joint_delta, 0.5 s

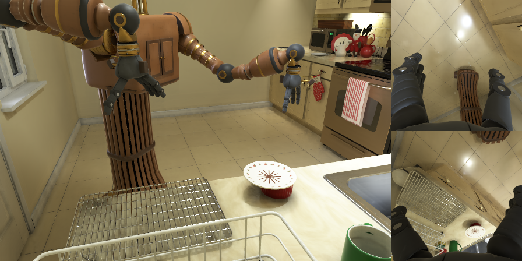R joints 1 108 117 -74 82 116, 422 -457 1139, 1 0 -100, 0 100 0, 126, tips 0 -102 125, 23 102 129, 0 102 129, -23 102 129. L joints 53 0 62 0 -115 90, 699 237 989, 0 0 -100, 0 -100 0, 126, tips 0 76 145, 23 -74 147, 0 -74 147, -23 -74 147. Torso joints 784. Camera 976 -998 1377, -50 77 -39, 85 53 -2

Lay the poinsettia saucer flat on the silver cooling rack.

R527461462463499463500t500500500i500500500m500500500r500500500 L499500502500499500500
